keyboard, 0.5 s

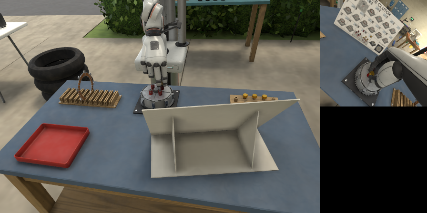R -30 530 822, 0 100 1, 1 1 -100, 11, tips 22 50 176, 34 82 178, 9 82 178, -15 61 80, -31 59 73. Base. Camera 636, -4 64 77, 100 7 0

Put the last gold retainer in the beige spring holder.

> a1 r1 s1 q15 x11
